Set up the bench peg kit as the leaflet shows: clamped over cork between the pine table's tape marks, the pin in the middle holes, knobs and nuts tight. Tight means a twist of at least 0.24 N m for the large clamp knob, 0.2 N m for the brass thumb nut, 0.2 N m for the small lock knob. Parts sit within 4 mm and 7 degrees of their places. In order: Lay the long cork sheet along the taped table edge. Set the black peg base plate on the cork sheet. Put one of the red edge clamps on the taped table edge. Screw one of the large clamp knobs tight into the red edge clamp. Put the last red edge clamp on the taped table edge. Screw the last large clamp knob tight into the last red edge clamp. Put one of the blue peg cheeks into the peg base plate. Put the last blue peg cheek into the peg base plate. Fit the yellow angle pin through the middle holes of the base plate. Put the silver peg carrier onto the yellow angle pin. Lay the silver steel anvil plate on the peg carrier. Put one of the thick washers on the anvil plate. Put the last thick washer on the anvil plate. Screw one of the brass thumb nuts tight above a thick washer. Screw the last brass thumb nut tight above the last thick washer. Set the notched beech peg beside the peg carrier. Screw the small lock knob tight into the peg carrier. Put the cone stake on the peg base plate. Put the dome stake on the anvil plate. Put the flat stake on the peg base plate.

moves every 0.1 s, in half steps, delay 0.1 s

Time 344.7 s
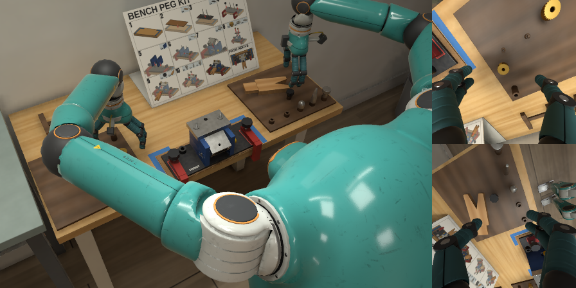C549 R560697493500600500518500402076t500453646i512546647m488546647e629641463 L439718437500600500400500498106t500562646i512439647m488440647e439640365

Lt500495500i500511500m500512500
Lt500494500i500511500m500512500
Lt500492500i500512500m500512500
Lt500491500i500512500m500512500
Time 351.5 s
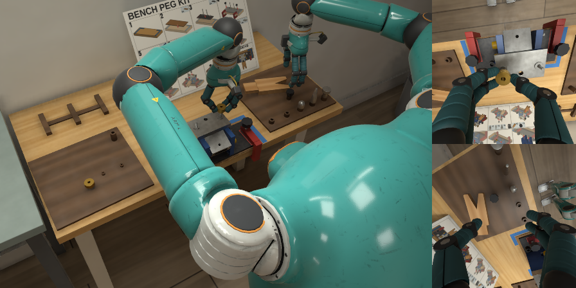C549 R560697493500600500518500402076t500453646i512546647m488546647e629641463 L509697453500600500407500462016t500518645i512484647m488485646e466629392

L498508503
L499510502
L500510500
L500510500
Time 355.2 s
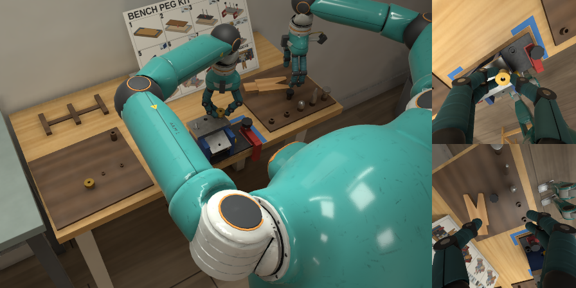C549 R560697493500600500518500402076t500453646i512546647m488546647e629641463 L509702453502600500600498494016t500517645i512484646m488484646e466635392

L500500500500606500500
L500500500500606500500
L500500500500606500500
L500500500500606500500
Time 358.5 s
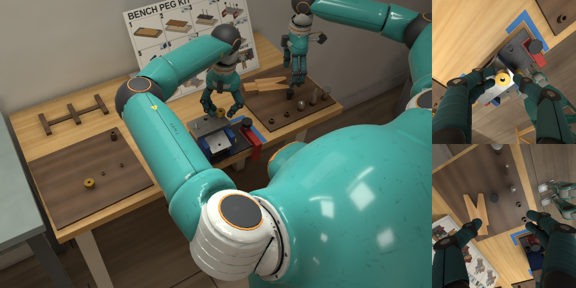C549 R560697493500600500518500402076t500453646i512546647m488546647e629641463 L509702453502600499599498487030t500524646i512477647m488477647e467636392

L499500502500390500500
L499498502500390500500
L499498502500390500500e500490500
L499500502500390500500
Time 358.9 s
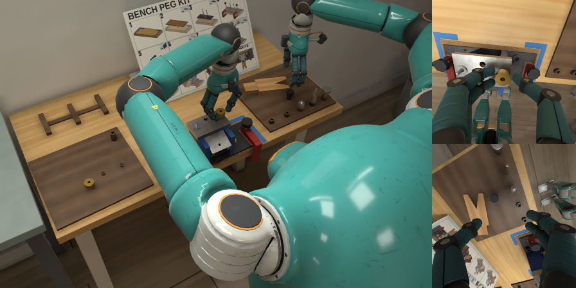C549 R560697493500600500518500402076t500453646i512546647m488546647e629641463 L509702454502600499576499565030t500524646i512477647m488477647e467636392

L499500502500392500500
L499500502500390500500
L497500500500390500500
L497500500500390500500
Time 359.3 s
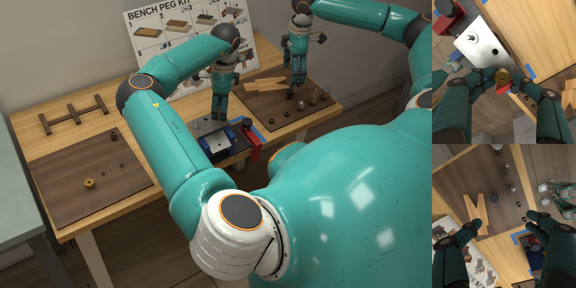C549 R560697493500600500518500402076t500453646i512546647m488546647e629641463 L509702454502600499504501600030t500524646i512477647m488477647e467634393

L497500500500390500500
L498500499500390500500
L498500499500390500500
L498500499500392500500
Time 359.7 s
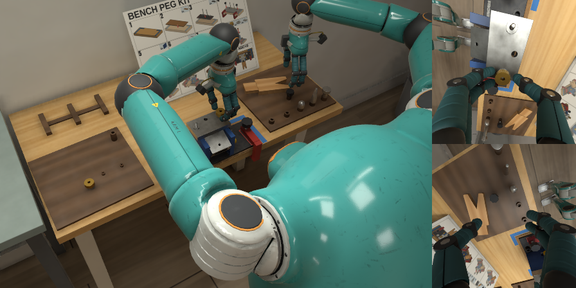C549 R560697493500600500518500402076t500453646i512546647m488546647e629641463 L509702454502600499429502570030t500524646i512477647m488477647e467634392

L498500499500390500500
L500500497500390500500
L501500498500390500500t500495500i500504500m500504500
L501500498500392500500i500505500m500505500
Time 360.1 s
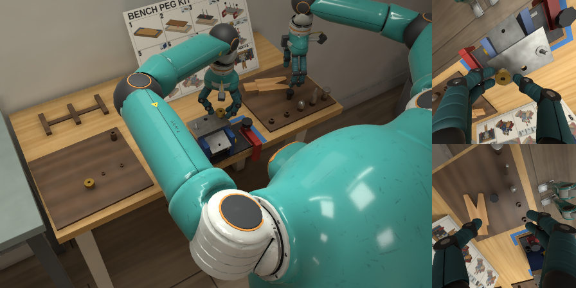C549 R560697493500600500518500402076t500453646i512546647m488546647e629641463 L508702454502600500400502495030t500524646i512477647m488477647e466633392

L501500498500398500500t500494500i500505500m500505500
L498500499500436500500t500494500i500505500m500505500
L500500500500478500500t500499500i500505500m500505500
Li500501500m500505500
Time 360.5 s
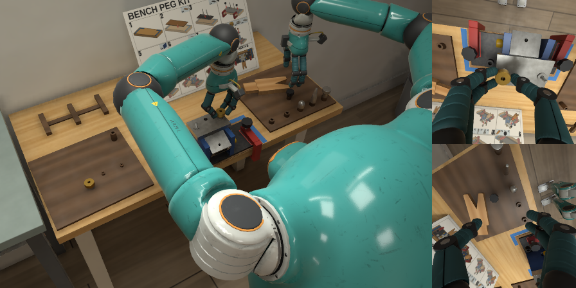C549 R560697493500600500518500402076t500453646i512546647m488546647e629641463 L508702453502600500420501440019t500518646i512482647m488483647e466633392

L500500500500508500500t500495498i500503499m500502499
L500500500500546500500t500488496i500506498m500505498
L500500500500586500500t500485494i500509496m500507496
L500500503500606500500t500488496i500508497m500506498
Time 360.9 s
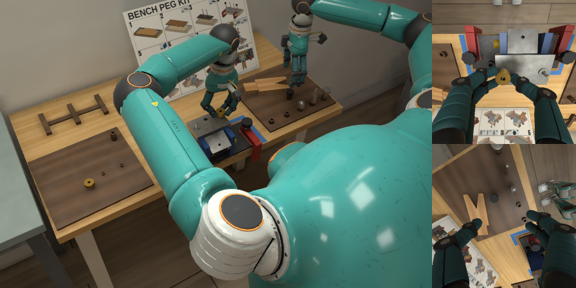C549 R560697493500600500518500402076t500453646i512546647m488546647e629641463 L508702453502600500412502452018t500518646i512482647m488484647e466633392

L500500503500608500500t500488496i500509497m500508498
L502500501500610500500i500510497m500508498
L502500501500610500500t500486494i500511496m500509496
L502500501500610500500t500485494i500512496m500510496
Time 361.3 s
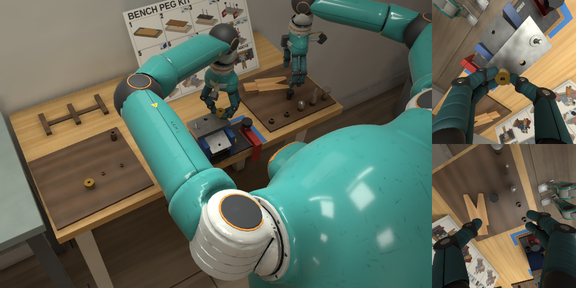C549 R560697493500600500518500402076t500453646i512546647m488546647e629641463 L508702454502600500405502531016t500517646i512482647m488484647e466634392

L502500501500610500500
L502500501500610500500
L503500500502610501500
L503500500502610501500
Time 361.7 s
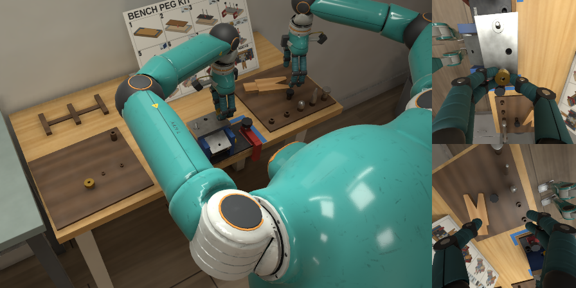C549 R560697493500600500518500402076t500453646i512546647m488546647e629641463 L509702454503600499468502595016t500516646i512483647m488484646e467634392

L501500498500610500500
L501500498500610500500
L501500498500610500500
L500498500500610500500
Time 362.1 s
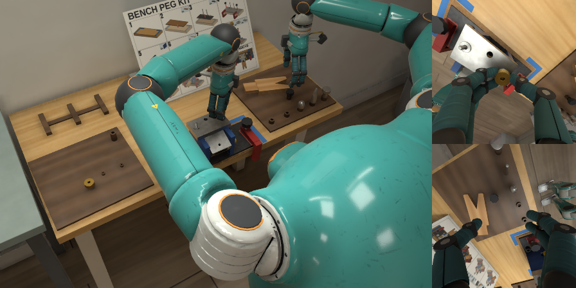C549 R560697493500600500518500402076t500453646i512546647m488546647e629641463 L509702454503600500548499588016t500516646i512483647m488484646e467635392

L500498500502610501500
L500500500502610501500
L500500500500610500500
L498498499500610500500
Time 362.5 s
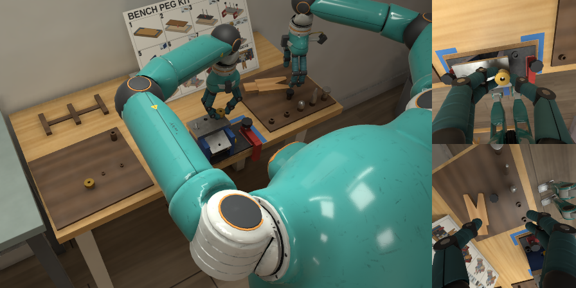C549 R560697493500600500518500402076t500453646i512546647m488546647e629641463 L510702453502600500597498523016t500516646i512483647m488484646e467635392

L498498499500608500500
L500500500500610500500
L499500502500610500500
L499498502500608500500
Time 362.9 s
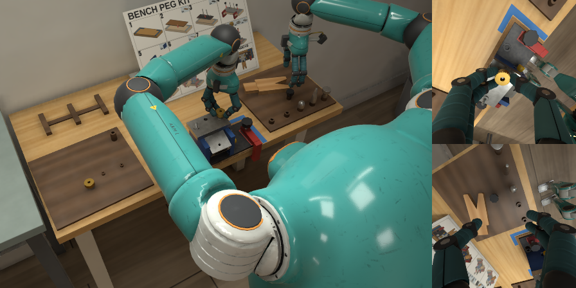C549 R560697493500600500518500402076t500453646i512546647m488546647e629641463 L509702453502600499583498445016t500516646i512483647m488484646e466636392

L499498502500610500500
L499498502500610500500
L499498502500610500500
L499498502500610500500
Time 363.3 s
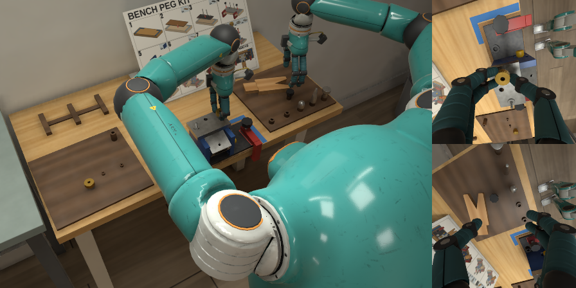C549 R560697493500600500518500402076t500453646i512546647m488546647e629641463 L509702453502600499515499401016t500517646i512483647m488484646e466636392

L499498502501602498500
L500498503501564498500
L502498501500522500500
hold
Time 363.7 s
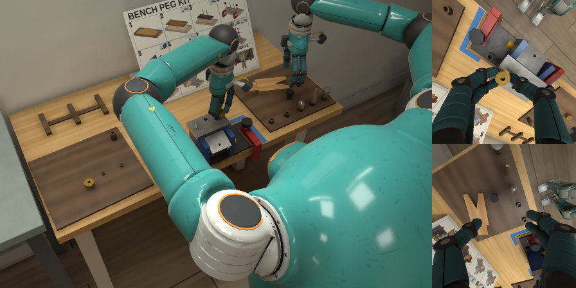C549 R560697493500600500518500402076t500453646i512546647m488546647e629641463 L508702453503600500458501409016t500517646i512483647m488484646e466636392

hold
Lt500489496i500509497m500508497
L502500501t500496499i500503499m500503499
Lt500501500i500499500m500499500
Lt500502500i500498500m500498500
Lt500503499i500496500m500496500
Lt500503499i500495500m500495500
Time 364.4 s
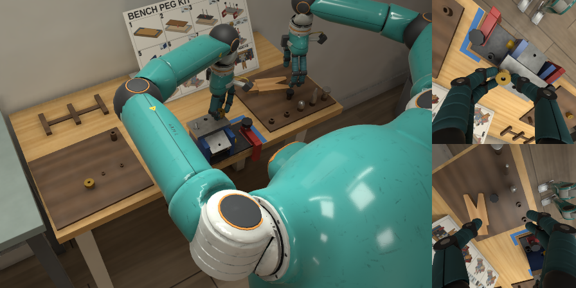C549 R560697493500600500518500402076t500453646i512546647m488546647e629641463 L509702453502600499457501410020t500520646i512481647m488483647e466636392

Lt500505499m500495500
Lt500504500
Lm500498500
hold
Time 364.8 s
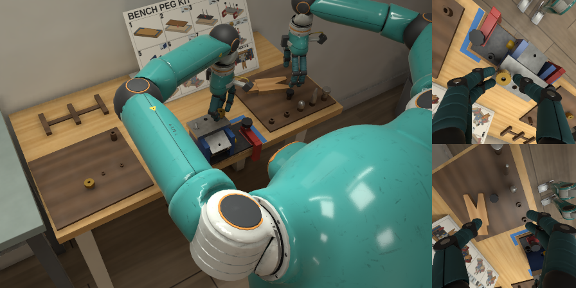C549 R560697493500600500518500402076t500453646i512546647m488546647e629641463 L509702453502600499457501409030t500524645i512477647m488478647e466636392

L500500500500492500500
L500500500500454500500
L501500498500414500500
L501500498500394500500
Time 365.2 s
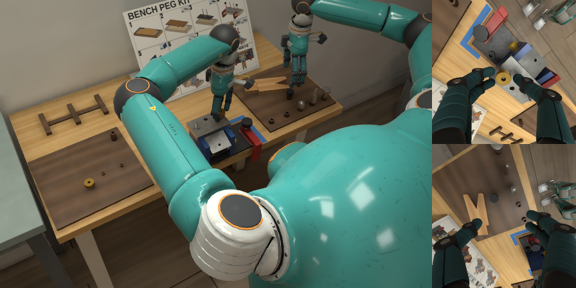C549 R560697493500600500518500402076t500453646i512546647m488546647e629641463 L509702453502600499480500402030t500525646i512477647m488477647e466636392

L503500500500390500500
L502500501500390500500
L502500501500392500500
L502500501500390500500
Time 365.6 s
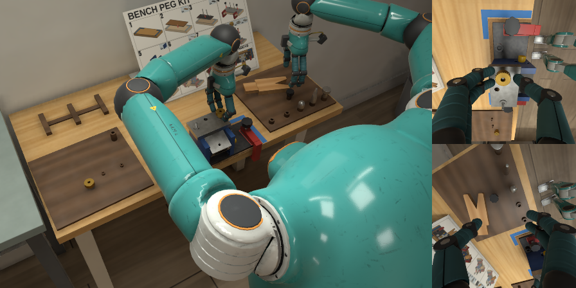C549 R560697493500600500518500402076t500453646i512546647m488546647e629641463 L509702453502600499558498418030t500525646i512477647m488477647e466636392

L502500501500390500500
L502500501500392500500
L502500501500390500500
L499500502500390500500
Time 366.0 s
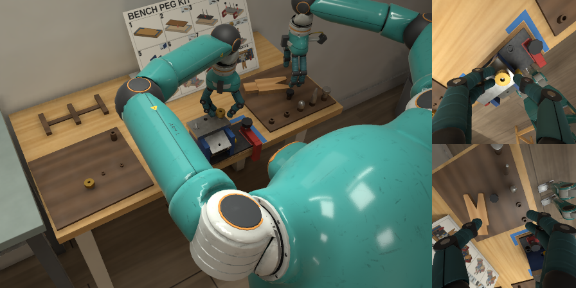C549 R560697493500600500518500402076t500453646i512546647m488546647e629641463 L510702453502600499599498488030t500525646i512477647m488477647e467636392

L499500502500392500500e502492501
L499500502500392500500
L499498502502390501500
L499500502500388500500
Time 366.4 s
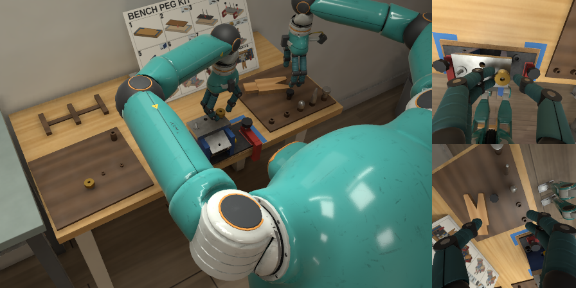C549 R560697493500600500518500402076t500453646i512546647m488546647e629641463 L509702454502600499576499565030t500525646i512477647m488477647e467635392

L499500502500392500500
L499500502500392500500
L499500502500390500500
L497500500500390500500
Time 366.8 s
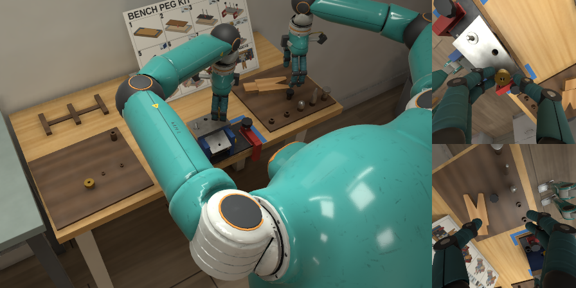C549 R560697493500600500518500402076t500453646i512546647m488546647e629641463 L509702454502600500514500599030t500525646i512477647m488477647e467635393

L498500499500392500500
L498500499500390500500
L498500499500390500500
L498500499500390500500
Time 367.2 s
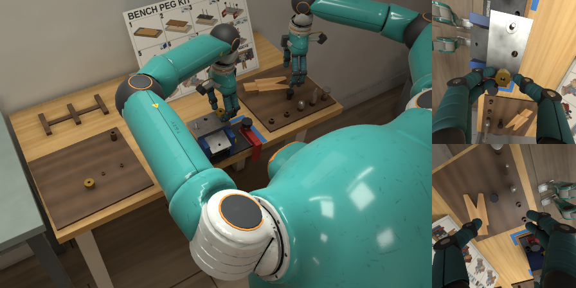C549 R560697493500600500518500402076t500453646i512546647m488546647e629641463 L509702454502600499429502571030t500525646i512477647m488477647e467634392

L498500499501390498500
L498500499501390498500
L500500497500392500500t500496500i500505500m500504500
L501500498500392500500t500495500i500506500m500505500
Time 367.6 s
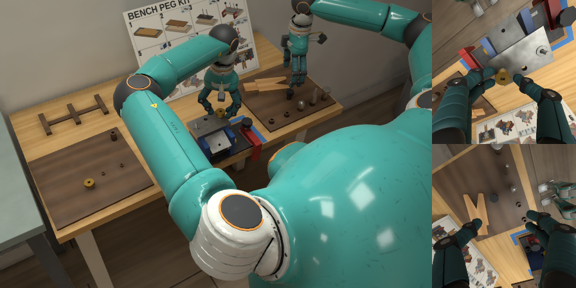C549 R560697493500600500518500402076t500453646i512546647m488546647e629641463 L508702454503600500400503505030t500525646i512477647m488477647e466634392

L501500498500398500500t500495500m500505500
L501500498500436500500t500495500i500506500m500505500
L500500500t500495500i500506500m500505500
Lt500499500i500501500m500505500
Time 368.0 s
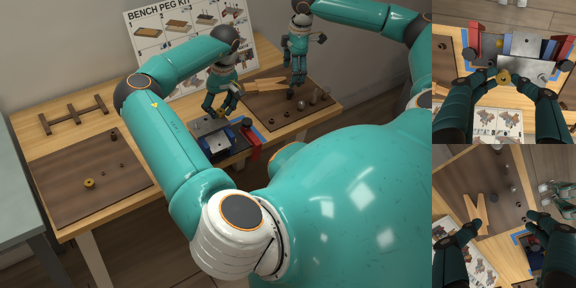C549 R560697493500600500518500402076t500453646i512546647m488546647e629641463 L509702453502600500420502441019t500519646i512483647m488483647e466634392

L500500500500506500500t500497499i500503499m500502500
L499500502500544500500t500492497i500507497m500505498
L499500502500588500500t500486495i500511496m500508497
L499500502500606500500t500489496i500509497m500507497
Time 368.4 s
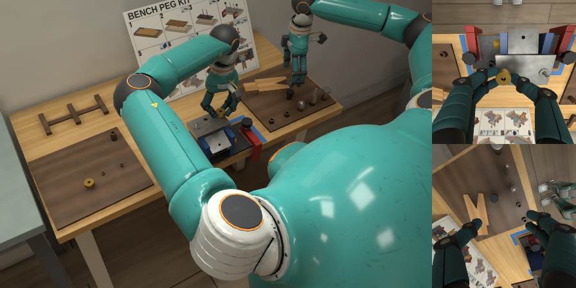C549 R560697493500600500518500402076t500453646i512546647m488546647e629641463 L509702453502600500408502461017t500519646i512483647m488484647e466634392

L499500502500608500500i500510496
L500500503499610502500t500488495i500511496m500508497
L500500503499610502500t500487494i500512495m500509496
L500500503500610500500t500486494i500513495m500510496
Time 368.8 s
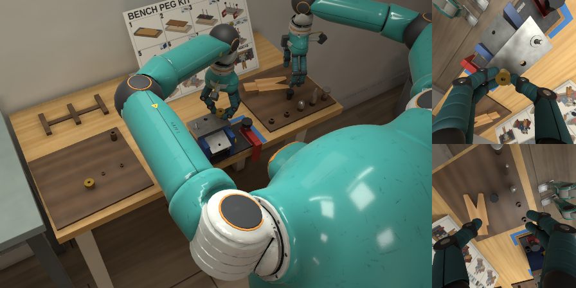C549 R560697493500600500518500402076t500453646i512546647m488546647e629641463 L509702454502600499405502531016t500518645i512484647m488484647e466634392

L502500501500610500500
L502498501500610500500t500487495
L502498501500610500500
L502498501500610500500
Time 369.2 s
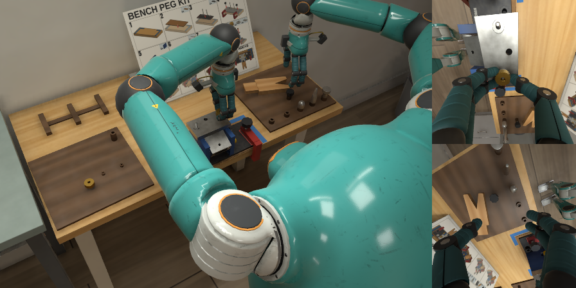C549 R560697493500600500518500402076t500453646i512546647m488546647e629641463 L509702454502600499459502591016t500517645i512483647m488484646e467635392

L502498501500610500500
L502498501500610500500t500489496i500511496m500508497
L503498500503610500500t500488495i500512495m500510496
L503498500501610498500t500487495i500513495
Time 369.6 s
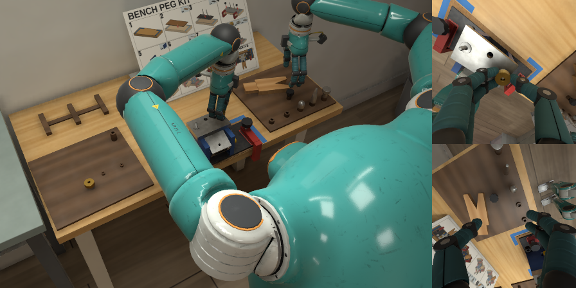C549 R560697493500600500518500402076t500453646i512546647m488546647e629641463 L509702454502600499548500588016t500517645i512483647m488484646e467635393

L501498498500610500500
L501498498500610500500
L500498500500610500500t500489496i500511496m500508497
L500498500500610500500t500491497i500510497
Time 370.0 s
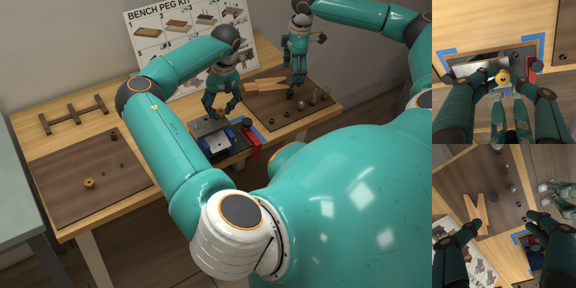C549 R560697493500600500518500402076t500453646i512546647m488546647e629641463 L509702453502600499597498524016t500517645i512483647m488484646e467636392

L501498498500610500500t500489496i500511496
L500498500500608500500t500487495i500512496m500509497
L500500500500610500500t500489495i500511496m500508497
L500498500500610500500t500487495i500512496m500509497
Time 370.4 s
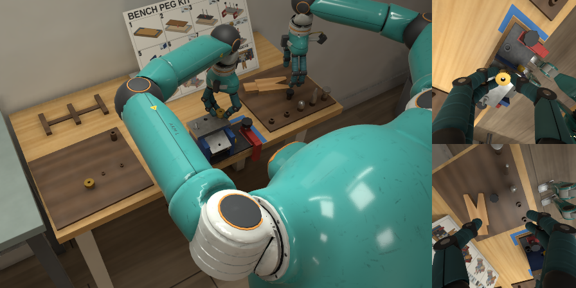C549 R560697493500600500518500402076t500453646i512546647m488546647e629641463 L509702453502600499588498453016t500518645i512484647m488484646e466636392

L498498499500610500500m500510496
L498498499500608500500
L500498500500610500500
L500498500500612500500
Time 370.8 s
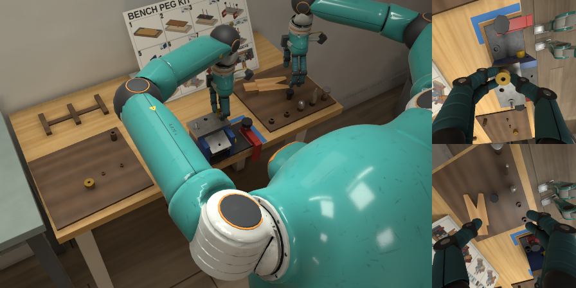C549 R560697493500600500518500402076t500453646i512546647m488546647e629641463 L509702453502600500515499401016t500518645i512484647m488485646e466636392

L499498502500602500500
L500498500500564500500
L500498500t500488495i500511496m500508497
Lt500490497i500509497m500506498
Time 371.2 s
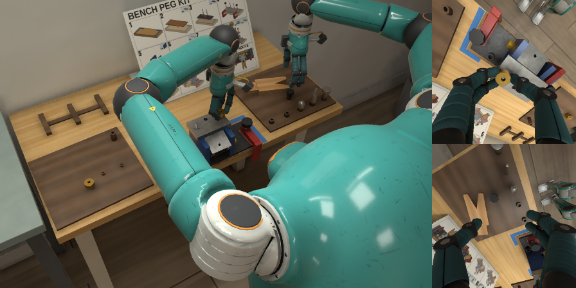C549 R560697493500600500518500402076t500453646i512546647m488546647e629641463 L509702453502600500457501410016t500518645i512484647m488485646e466636392

hold
L500498500500500500500
Lt500490496
L500500500t500495498i500505498m500503499
Lt500500499i500501500m500501500
Lt500502500i500498500m500498500
Lt500503500i500497500m500497500
Lt500503500i500496500m500496500
Lt500505500i500494500m500494500
Lt500503500
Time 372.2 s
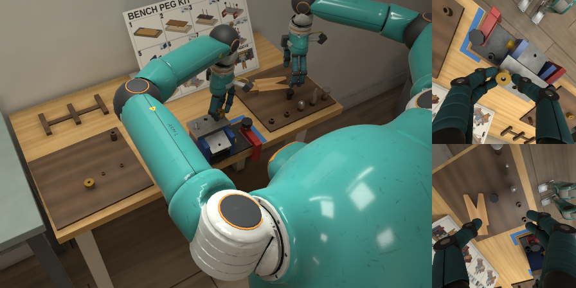C549 R560697493500600500518500402076t500453646i512546647m488546647e629641463 L509702453502600500457501410024t500522646i512480647m488481647e466636392

Li500497499
hold
hold
L500500500500476500500
L501500498500432500500
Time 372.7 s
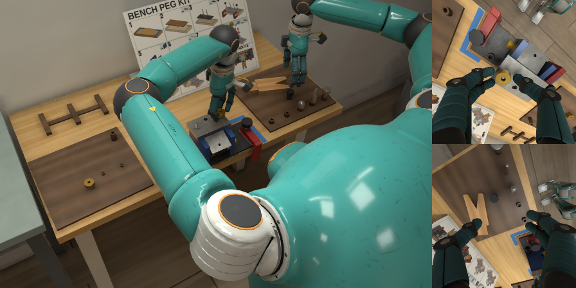C549 R560697493500600500518500402076t500453646i512546647m488546647e629641463 L509702453502600500457501410030t500524646i512477646m488477647e466636392

L503500500500402500500
L503500500500392500500
L503500500500390500500
L502500501500392500500
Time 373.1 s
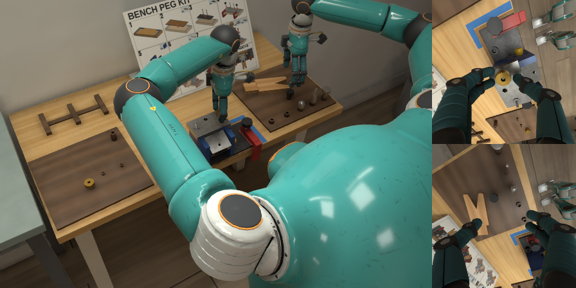C549 R560697493500600500518500402076t500453646i512546647m488546647e629641463 L509702453502600500520499402030t500524646i512476646m488477647e466636392

L502500501500392500500
L502500501501390498500
L502500501501390498500
L499500502500390500500
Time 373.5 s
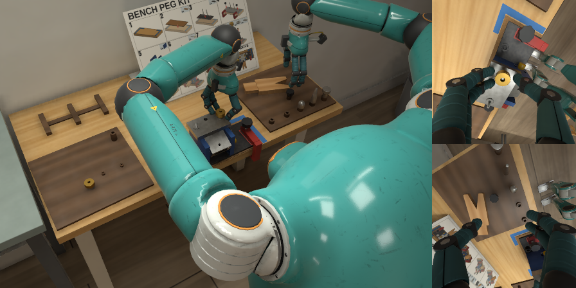C549 R560697493500600500518500402076t500453646i512546647m488546647e629641463 L509703453502600500586498448030t500524646i512476646m488477647e466636392

L499500502500390500500e503492502
L502500501500390500500
L500498503500392500500
L499500502500390500500
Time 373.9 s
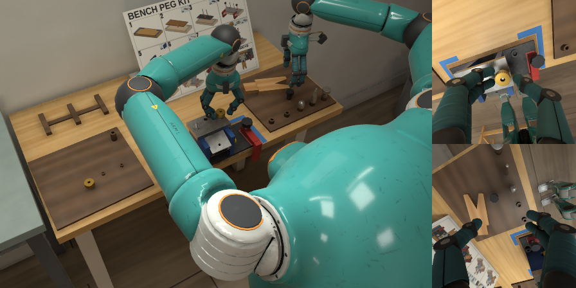C549 R560697493500600500518500402076t500453646i512546647m488546647e629641463 L509703454502600500596498528030t500524646i512476646m488477647e467635392

L499500502500390500500
L499500502500390500500
L499500502500392500500
L497500500500392500500
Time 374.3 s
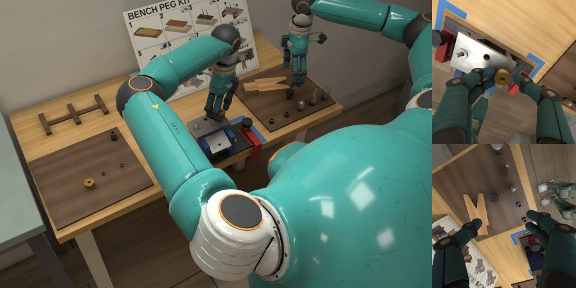C549 R560697493500600500518500402076t500453646i512546647m488546647e629641463 L509703454502600499553499585030t500524646i512476646m488477647e467635393

L497500500500392500500
L497500500500390500500
L497500500500388500500
L498500499500390500500
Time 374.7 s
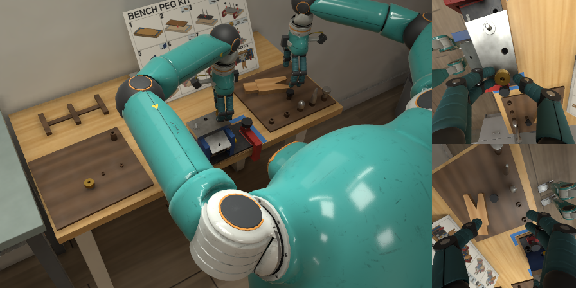C549 R560697493500600500518500402076t500453646i512546647m488546647e629641463 L509703454502600499474501597030t500524646i512476646m488477647e467635392

L498498499500392500500
L498498499500390500500
L498500499500390500500
L501502498500392500500
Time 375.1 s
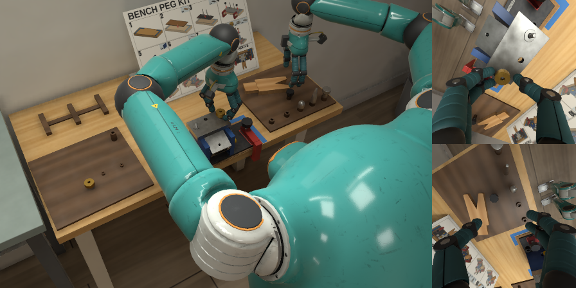C549 R560697493500600500518500402076t500453646i512546647m488546647e629641463 L508702454502600499407502536030t500524646i512476646m488477647e467634392

L501500498500392500500t500494500i500504500m500505500e498490499
L501500498501390498500
L500500497500414500500t500494500i500504500m500505500
L501500498500460500500t500494500i500504500m500505500
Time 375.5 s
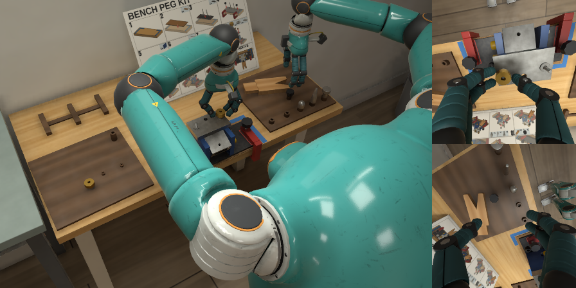C549 R560697493500600500518500402076t500453646i512546647m488546647e629641463 L508703454502600500410502456024t500520646i512479646m488480647e466633392

Lt500500499i500504500m500505500
L500500500t500501499i500504500m500505500
L500500500500526500500t500497499i500499500m500501500
L499500502500568500500t500490498i500503499m500503499
